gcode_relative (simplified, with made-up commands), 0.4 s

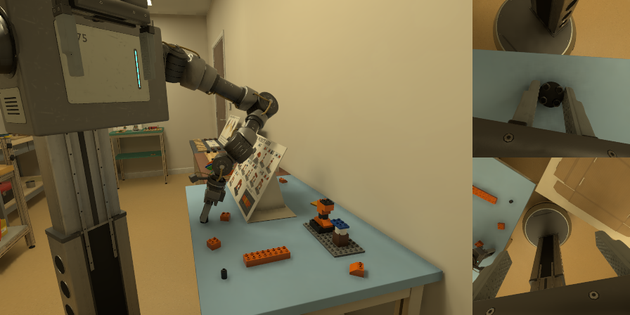R 363 -132 487, 0 0 -100, 0 -100 0, 110. L 167 264 22, -30 -22 -93, -60 80 0, 30. Camera 739 -378 439, -53 81 -23, 84 54 -3

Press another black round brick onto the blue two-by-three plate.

T2 G91 G1 X24.4 Y-4.3 Z36.2 A0.0 B0.0 C4.4 S19.9
